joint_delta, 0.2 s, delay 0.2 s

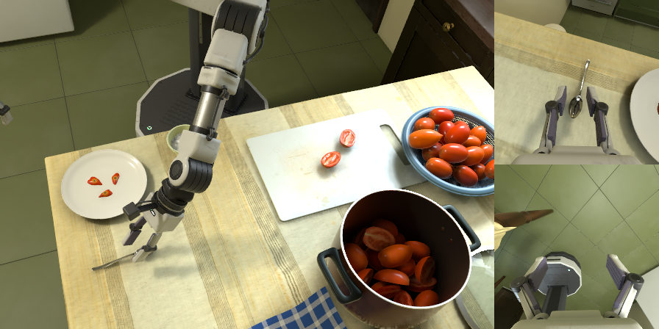R joints 116 0 68 0 -48 0, 679 -248 26, 0 0 -100, 0 -100 0, 96. L joints 107 10 51 47 -30 -76, 835 289 51, 58 -31 -75, -48 -88 0, 35. Torso joints 543. Camera 1168 637 1001, -55 -20 -81, -43 90 7

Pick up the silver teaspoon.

R500500499500500500500 L459512429550418401500
